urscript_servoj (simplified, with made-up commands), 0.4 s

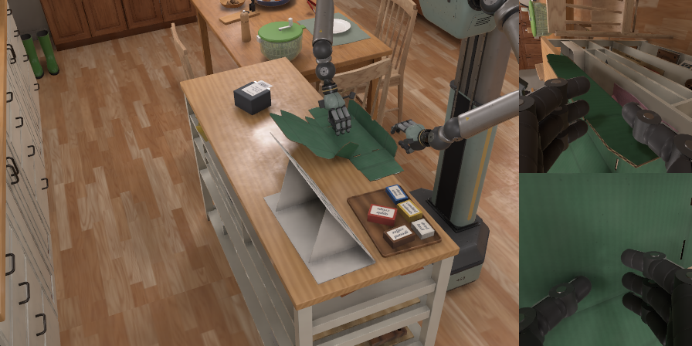R joints 76 29 -119 89 -29 5 55, 488 -32 28, -2 50 -87, -5 86 50, 27, tips 0 -22 143, 23 23 147, 0 23 147, -23 23 147. L joints 26 68 -76 107 -23 23 24, 334 153 65, 5 -86 -50, -2 50 -87, 29, tips 0 25 145, 23 -23 146, 0 -23 146, -23 -23 146. Torso joints 923. Base. Camera 1318 1542 1259, -23 -74 -63, -93 35 -7
right: servoj([1.3284, 0.5135, -2.0758, 1.5603, -0.5068, 0.0905, 0.9572])
right: rq_move(199)
right: set_thumb([0.000, -0.022, 0.143])
right: set_index([0.023, 0.023, 0.147])
right: set_middle([0.000, 0.023, 0.147])
right: set_ring([-0.023, 0.023, 0.147])
left: servoj([0.4547, 1.1955, -1.3304, 1.8706, -0.3952, 0.4092, 0.4183])
left: rq_move(195)
left: set_thumb([0.000, 0.025, 0.145])
left: set_index([0.023, -0.023, 0.146])
left: set_middle([0.000, -0.023, 0.146])
left: set_ring([-0.023, -0.023, 0.146])
set_torso([0.923])
set_base([0.000, 0.000, 0.0000])

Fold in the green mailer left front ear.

right: servoj([1.3084, 0.5107, -2.0815, 1.5431, -0.4954, 0.0955, 0.9495])
right: rq_move(153)
right: set_thumb([0.000, -0.045, 0.148])
right: set_index([0.023, 0.022, 0.147])
right: set_middle([0.000, 0.022, 0.147])
right: set_ring([-0.023, 0.022, 0.147])
left: servoj([0.4847, 1.1795, -1.3260, 1.8350, -0.4362, 0.4387, 0.4123])
left: rq_move(194)
left: set_thumb([0.000, 0.025, 0.144])
left: set_index([0.023, -0.022, 0.146])
left: set_middle([0.000, -0.022, 0.146])
set_base([0.000, 0.000, -0.0001])
